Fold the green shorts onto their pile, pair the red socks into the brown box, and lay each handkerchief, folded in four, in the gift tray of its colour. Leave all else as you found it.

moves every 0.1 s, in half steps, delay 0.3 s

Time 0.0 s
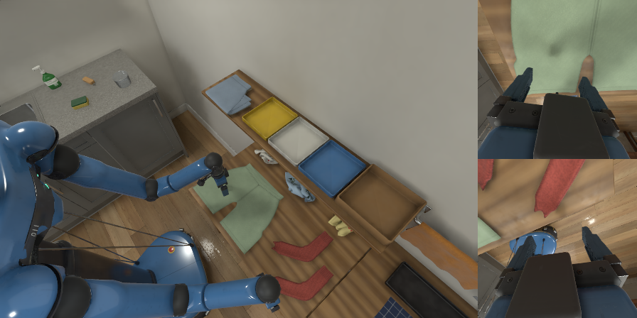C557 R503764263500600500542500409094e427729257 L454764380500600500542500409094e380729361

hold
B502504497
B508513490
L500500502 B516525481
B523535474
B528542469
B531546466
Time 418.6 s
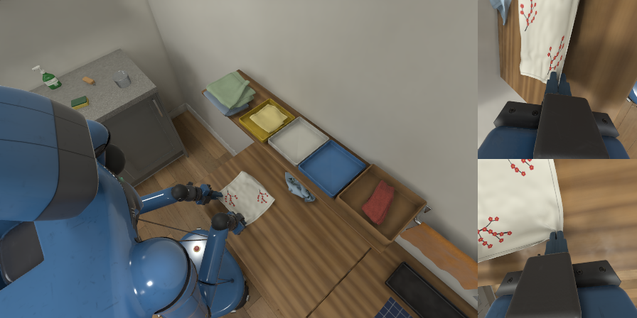C557 R478779336531592525563500422002e441737244 L450777372567571521443568454006e335727336

R498500498
hold
hold
R500500500
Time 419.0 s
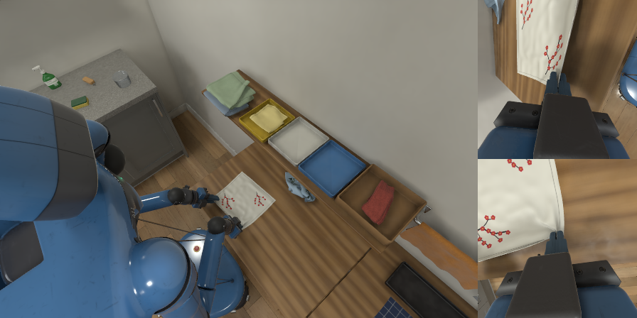C557 R475781333530592524563500422002e441736241 L446779369567572520443567453006e330725337

hold
hold
hold
hold
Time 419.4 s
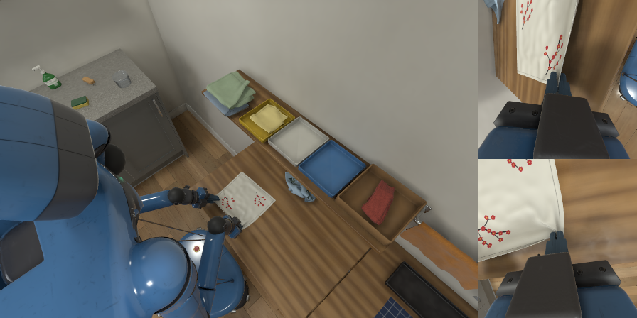C557 R475781333530592524563500422002e441736241 L446780369567572520443567453006e331725337

hold
hold
hold
hold
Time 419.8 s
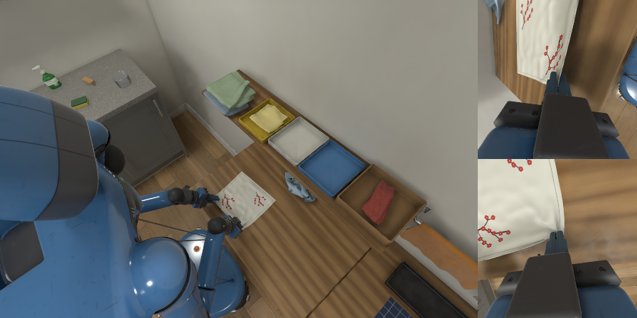C557 R475781333530592524563500422002e441736241 L446779369567572520443567453006e331725337

hold
hold
hold
hold
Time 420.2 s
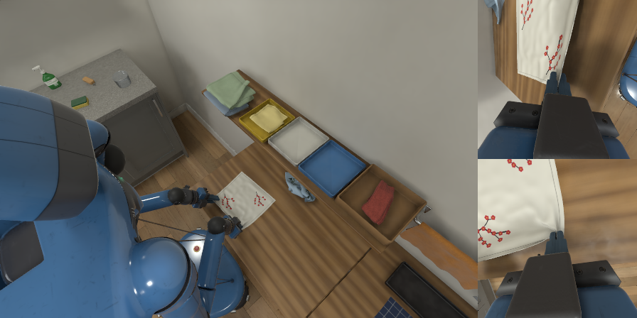C557 R475781333530592524563500422002e441736241 L446779369567572520443567453006e331725337

hold
hold
hold
hold
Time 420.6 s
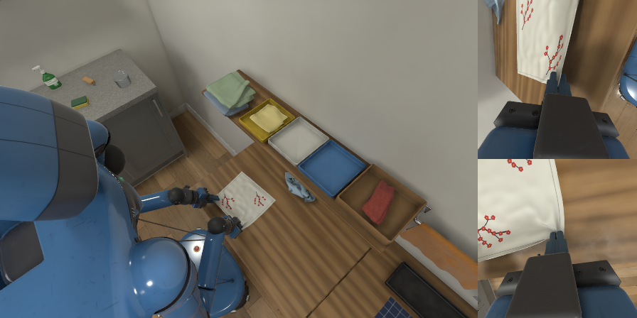C557 R475781333530592524563500422002e441736241 L446779369567572520443567453006e331725337

hold
hold
hold
hold
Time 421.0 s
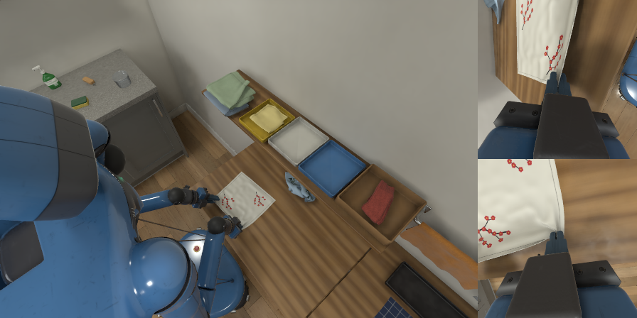C557 R475781333530592524563500422002e441736241 L446779369567572520443567453006e331725337

hold
hold
hold
hold
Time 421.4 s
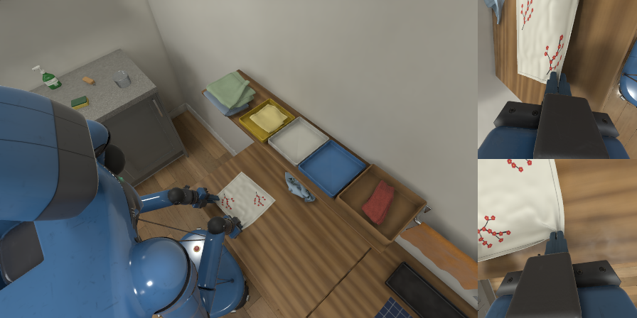C557 R475781333530592524563500422002e441736241 L446779369567572520443567453006e331725337

hold
hold
hold
hold
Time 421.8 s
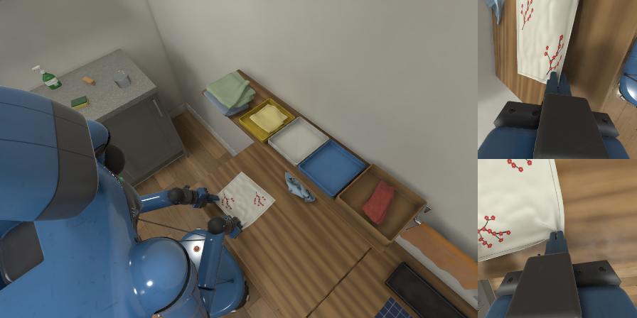C557 R475781333530592524563500422002e441736241 L446779369567572520443567453006e331725337

hold
hold
hold
R500502500 L496500497
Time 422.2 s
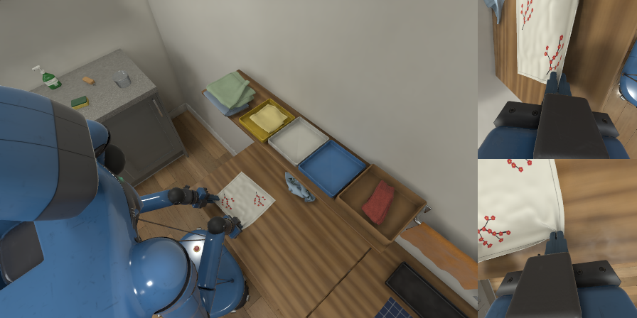C557 R475781333530592524563500422002e441736241 L446779369567572520443567453006e331725337

R500506500 L494500497
R500506500 L494500499
R500506498 L494500499
R500506498 L494502497
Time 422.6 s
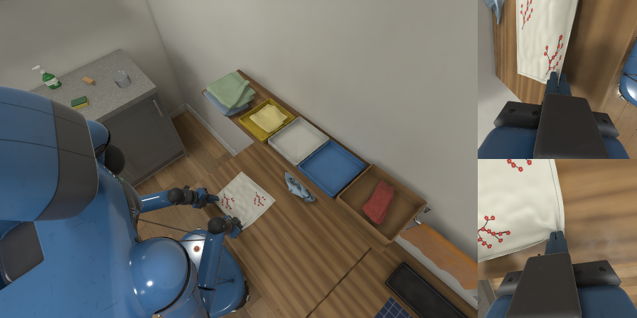C557 R475781333530592524563500422002e441736241 L446780369567572520442567453006e330725337

R502506498500500500514 L496502497500500500515
R503504496498500500510 L496500497500500500504
R503504494498500500516 L498498500500500500509
R505504493 L498498500
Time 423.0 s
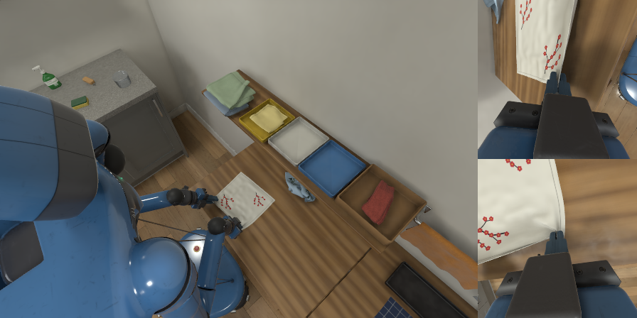C557 R475782333530592525563500422002e441736240 L445780368567571520443567453006e329724337

R505500495500500500509 L500498500500500500512
R503500496
R503500496 L500498500
hold
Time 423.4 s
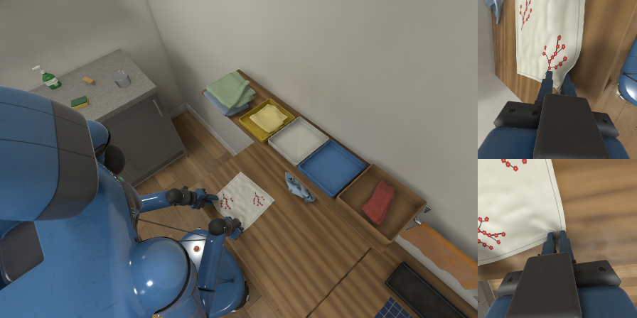C557 R475783331530592524563500423018e440736240 L444780368567571520443567453020e328724337

R500500498
R500496498 L495498495
R502492498500496500500 L487498490
R503484496500490500500 L477494487
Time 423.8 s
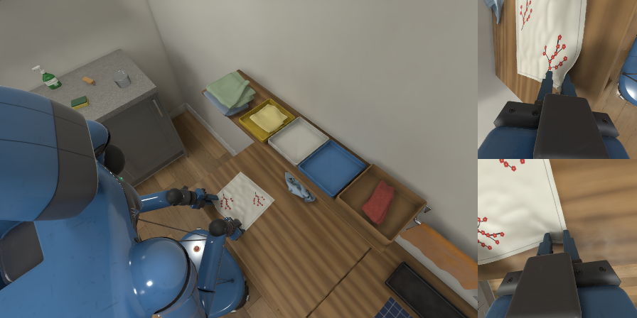C557 R476783331530592524563500423024e440736239 L444779368567571520443567453020e328724337

R503476496502484498503 L472490486500500502503
R502472498502476498500 L481484493495500505500
R504470499500470500500 L492480501493500507507
R504472501500468500500 L499472504491502509500
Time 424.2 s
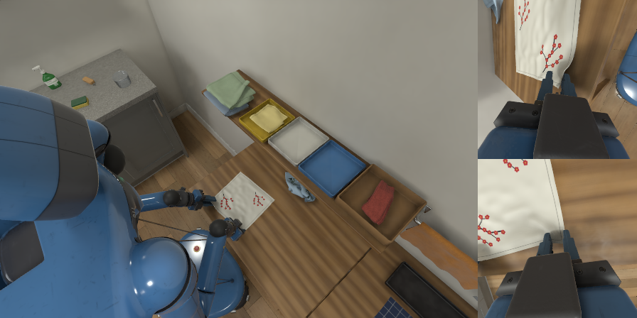C557 R476780330529592526567500426024e439736239 L441779366567572520442567453020e325722339

R506474503502468498500 L501470504491502509500
R505476505502470498500 L501474504491502509500
R503480504500470500505 L501478506489502509505
R503482506500468500500 L505482509489502511500
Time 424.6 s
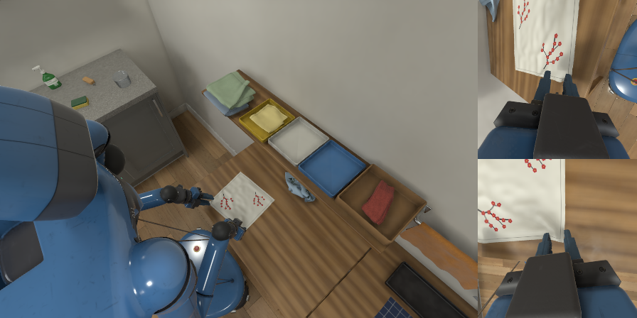C557 R477774330523592532582500443027e436735238 L439773366563576516438561450027e325721335

R505484507498468500500 L507484511488502513500
R507486509498468500500 L510486513488500513500
R509486509498468500503 L514486516488500513503
R511486509498470500500 L518488518488500513500
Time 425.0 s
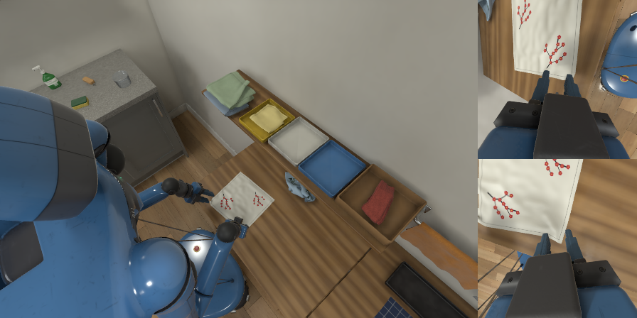C557 R478769331514592538593500464032e433736240 L440769367557582509433552446032e332724329

R511488511498470502500 L519490521488500513500
R511490511498468502500 L523492523490500515500
R513490512498468500500 L527492524490500515500
R513492512498470500500 L527494524488502513500
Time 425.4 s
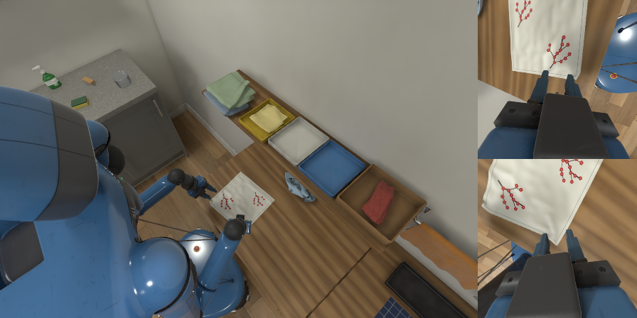C557 R480766333505592538599499487035e434737247 L443766371549587501429540442035e345731330

R513496512498474500505 L525496523491502511505
R509498509498480500500 L520498519493500507500
R505498505500488500500 L513500510495500505500
R502498502500494500500 L505500505
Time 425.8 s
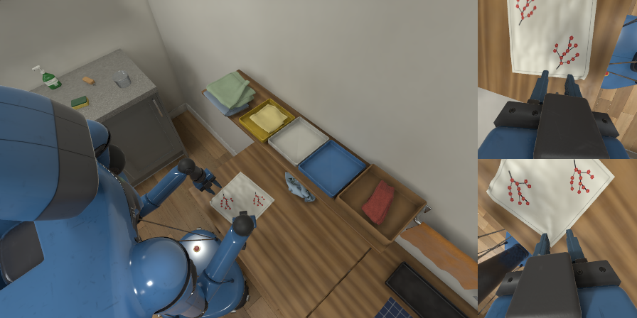C557 R482765336496593537599500511035e438739255 L448765376540591493425528440035e360737337

hold
hold
hold
hold
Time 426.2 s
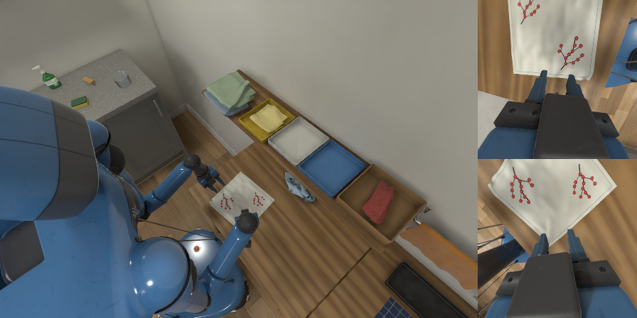C557 R484764337493593536598500520040e440740258 L451765378537593491424524439040e367739342

hold
R503500504500496500500 L502500502498498502500
R507502511500490500500 L506500503496498503500
R510504519498482500500 L509502507495498505500
R513506526496476499500 L513506510493496507500
R516510528496472497500 L515510510493496509500
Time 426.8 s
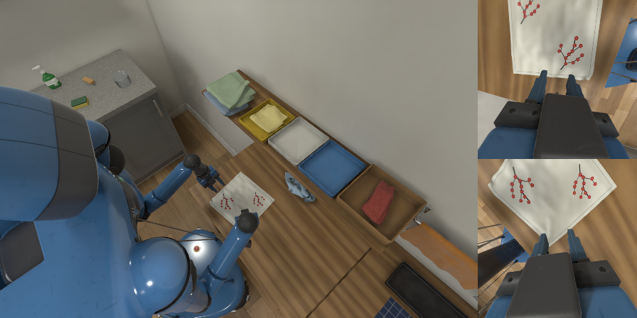C557 R484764337493593536598500521040e441740259 L451765379536593490425523439040e368739342

R517514526496470497500 L515512510493496509500
R515516524498470500500 L513516508491496509500
R511518522498470500500 L513518506491494509500
R512522520496470497500 L513520506491494511500
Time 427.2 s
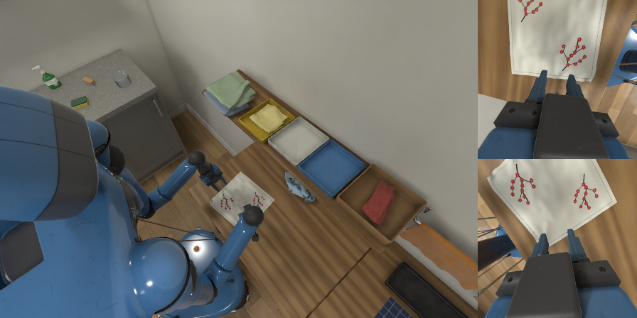C557 R487766343488594533593499537040e447740266 L454766380532594487425516436040e373740346

R510524519496470497500 L513524506491496509500
R508528515498474498500 L513526506493496507500
R508530513498480498500 L511530506495496507500
R507532511 L512532504497498504500
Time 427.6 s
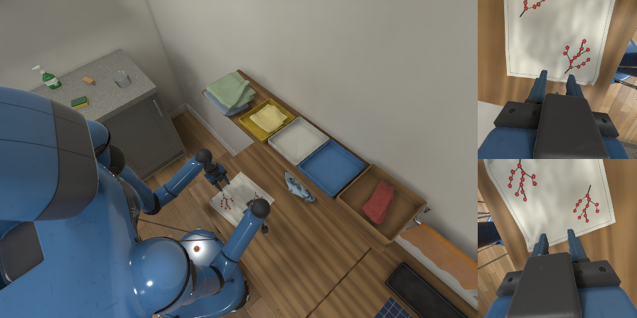C557 R489770348481595527582500558040e452739273 L457770382525595481427506432040e379740350

R503534506500498500500 L510532503
R501528504 L506526503
R502518502 L504518501
hold
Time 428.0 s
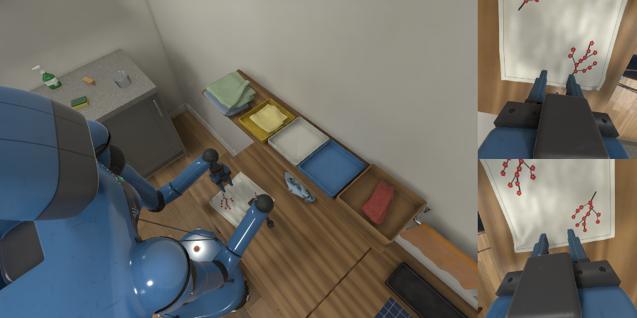C557 R491777351479595522572500569040e455739277 L459777383521595477428499430040e383740352

L500502500
hold
R500500500
hold
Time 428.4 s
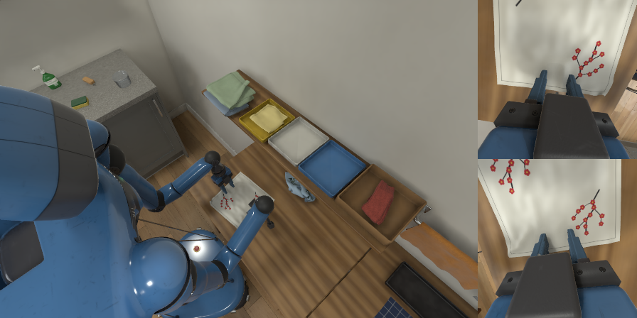C557 R492782351478595522572500569040e455739277 L460781383521595477428500430040e383740352

R500504500 L500504500
R500510500 L500508500
R500510500 L500508500
R500506500 L500508500
R500506500 L500506500
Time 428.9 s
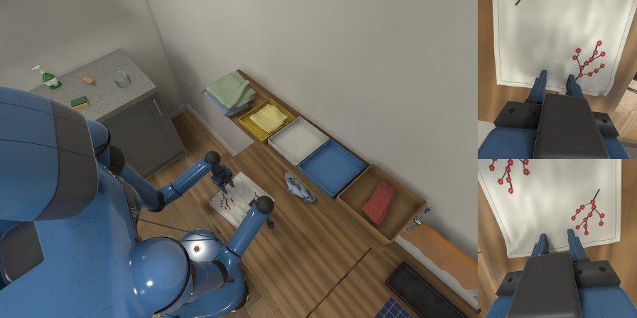C557 R492782351479595522572500569040e455739277 L460782383521595478428500430040e383740352

L500506500
hold
R500506500500500500493 L500506500500500500493
hold
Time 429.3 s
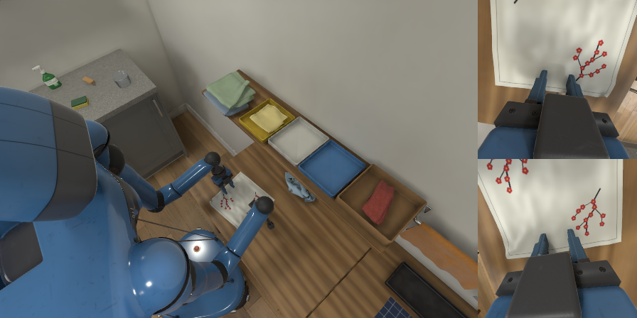C557 R492783352479595523572500569040e455739277 L460783383522595478428500430040e383740352

hold
R500506500498500500504
L500504500
R500504500
R500504500500500500493 L500504500500500500493
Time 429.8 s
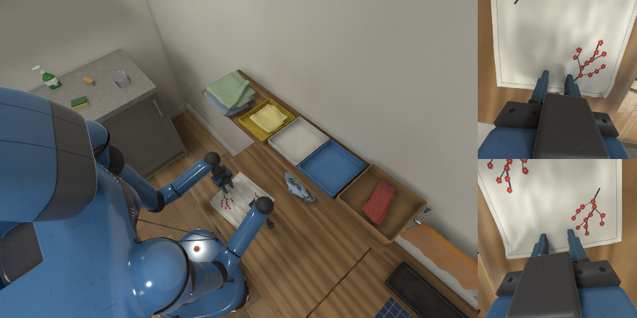C557 R492783351479595522572500569035e455739277 L460783383522595478428500430034e383740352

L500506500
R500506500500500502492
hold
R500506500500500500500 L500504500
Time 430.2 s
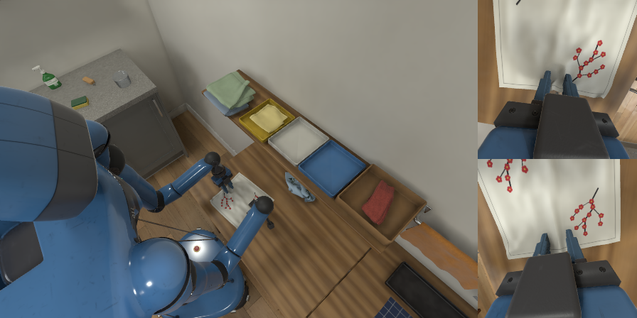C557 R492783352479595522572500569034e455739277 L460783383522595478428500430027e382740352

hold
R498506500500500500493 L500506500498500502493
hold
L500506500500500500500
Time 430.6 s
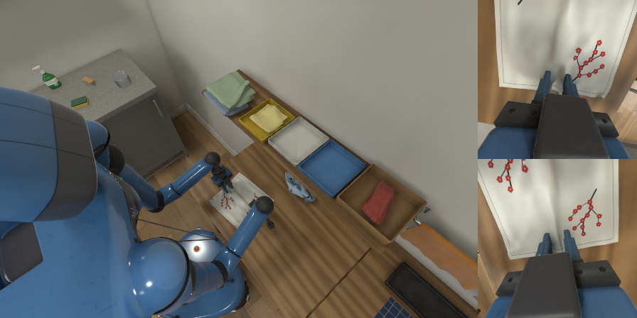C557 R492783352479595522572500569027e455739277 L460783383522595478428500430027e382740352

L500504500500500500504
hold
L500506500
R500504500500500502494 L500506500500500500493
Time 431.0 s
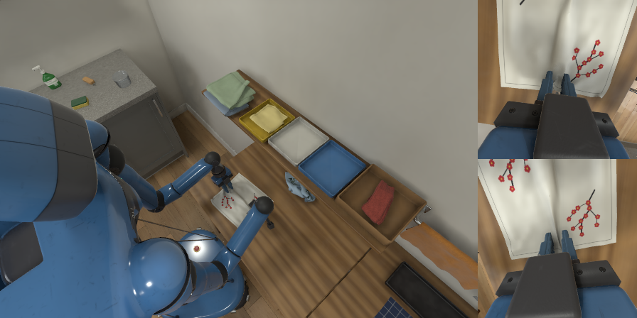C557 R492783352479595523572499569020e455739277 L460783383522595477428500431020e383740352

hold
R500506500
L500504500
hold
R498506500498500500497 L500506500
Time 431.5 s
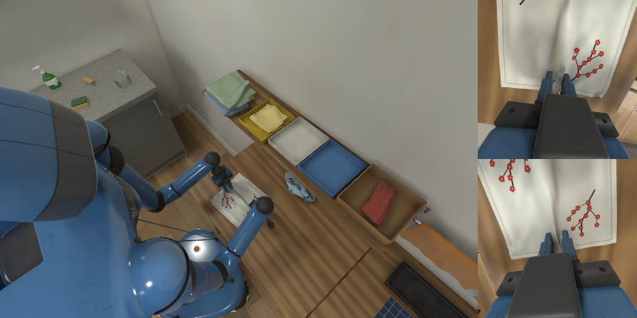C557 R492783352479595523572500569020e455739277 L460783383522595477428500431021e383740352

hold
hold
R500506498500500500497 L500504500500500500495
R500506498500500500497
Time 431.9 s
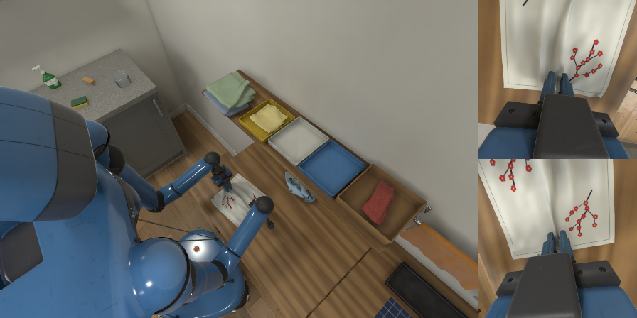C557 R492783352479595522572500569012e455739277 L460783383522595477428500431014e383740352

R498506500500500502497 L500506500500500502497
hold
L500506500500500500505
hold
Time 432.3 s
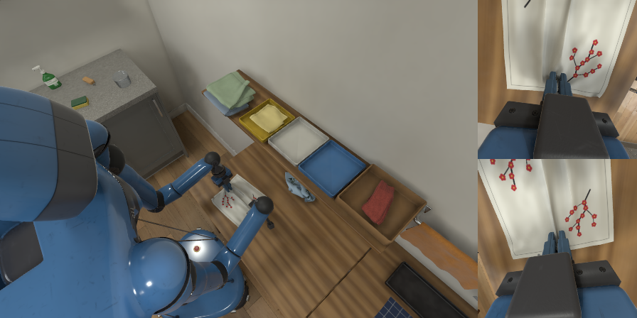C557 R492783352479595522572499569008e455739277 L460783383522595477428500431004e382740352

hold
R500506498498500500505 L500504500
R500506498500500500495 L500504500500498502495
L500506500
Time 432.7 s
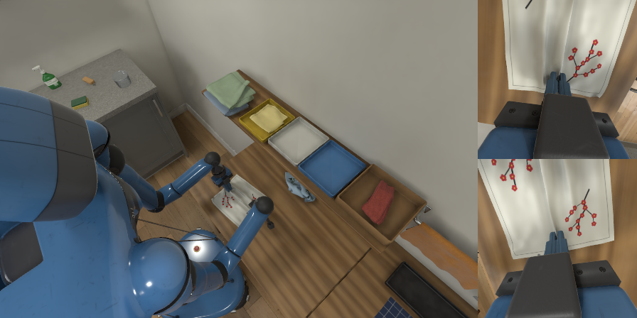C557 R492783352479595523572500569003e455739277 L460783384522595478428500431006e383740352

L500506498500500500500
hold
hold
hold
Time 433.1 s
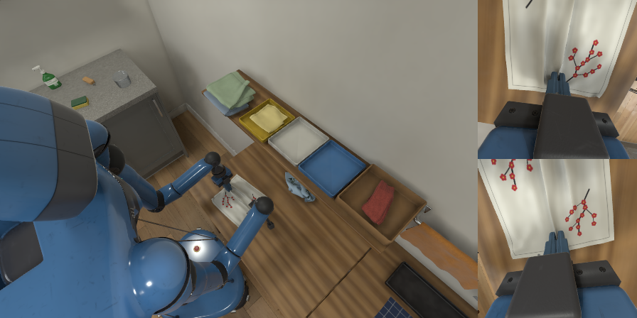C557 R492783352479595523572499569003e455739276 L461783384522595478428500430002e383740352

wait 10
R500500500 L500498500500500500500
R500492500500498498500 L500490500502500498500
R502478502505498495500 L500478500505498495500
R502466502509498491500 L500468500507498491500
R501458504509498489500 L500460500509498489500
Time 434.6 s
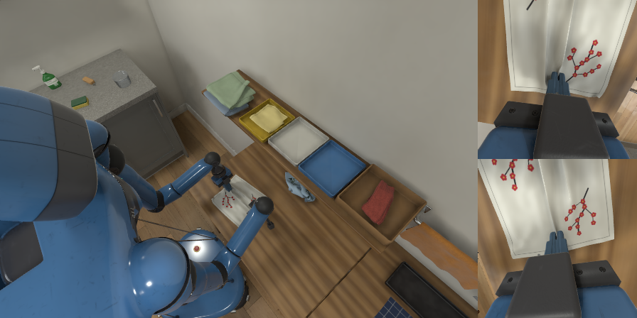C557 R492783351479595523572499569002e455739276 L460783383522595478428500430002e382740352

R503456504509496489500 L502456502509498489500
R507458507511496489500 L503458504511496489500
R509458509511496489500 L505460505511494489500
R511458511511494489500 L505460505511494489500
